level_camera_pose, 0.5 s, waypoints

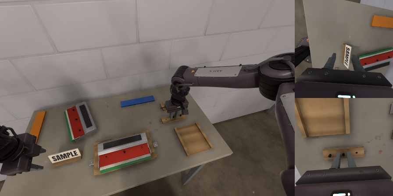R 149 597 438, -1 100 0, -96 0 -28, 20. L -397 503 171, -4 99 15, -28 -16 95, 50. Base. Camera 627, 0 72 70, 100 0 0
R537649360499600500404500472020 L401626293496599515472484595050 B500500500

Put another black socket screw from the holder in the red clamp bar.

R537649360500600500404500472000
